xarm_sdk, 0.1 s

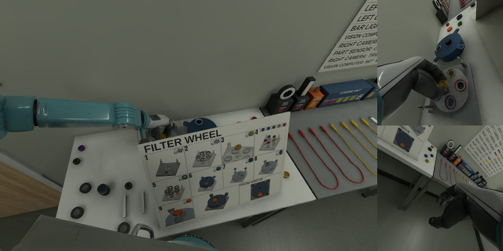R 142 -466 86, 0 0 -100, 100 0 0, 44, tips 15 17 124, 24 76 126, 7 77 125. L 486 186 48, 0 0 -100, -82 57 0, 15, tips 15 -30 124, 25 -61 125, 6 -61 125. Base. Head 10 52. Camera 122 14 617, 60 11 -79, 18 -98 0
right.set_servo_cartesian([141.9, -465.9, 86.1, 179.8, 0.0, 90.0])
right.set_gripper_position(390)
right.move_thumb(15.3, 17.2, 124.4)
right.move_index(23.9, 75.9, 125.6)
right.move_middle(6.9, 76.6, 125.4)
left.set_servo_cartesian([485.9, 186.5, 47.7, 179.8, 0.0, -124.5])
left.set_gripper_position(137)
left.move_thumb(15.4, -30.4, 124.2)
left.move_index(24.7, -60.6, 125.3)
left.move_middle(5.6, -61.1, 124.9)
base.move(0.0, 0.0, 0.0)
head.move(10.3, 52.1)

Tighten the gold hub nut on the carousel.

right.set_gripper_position(392)
right.move_thumb(15.2, 17.9, 124.4)
right.move_index(23.9, 76.1, 125.6)
right.move_middle(7.0, 76.7, 125.4)
left.set_servo_cartesian([485.1, 188.3, 48.6, 179.8, 0.0, -124.5])
left.set_gripper_position(4)
left.move_thumb(18.3, -56.2, 114.6)
left.move_index(22.1, -48.2, 120.7)
left.move_middle(5.4, -50.2, 120.3)
